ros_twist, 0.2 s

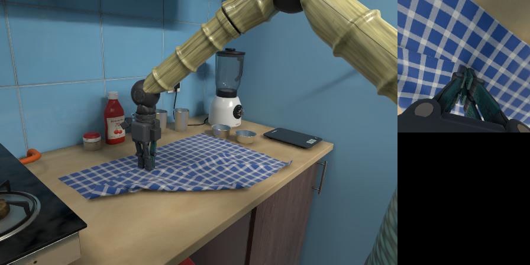R 851 -123 840, 1 0 -100, 22 -98 0, 3. Camera 177 389 1233, 63 -71 -32, -74 -67 5

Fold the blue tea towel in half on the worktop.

twist: {linear: {x: -0.007, y: 0.004, z: 0.031}, angular: {x: 0.00, y: 0.00, z: 0.00}}
gripper: {position: 0.004}
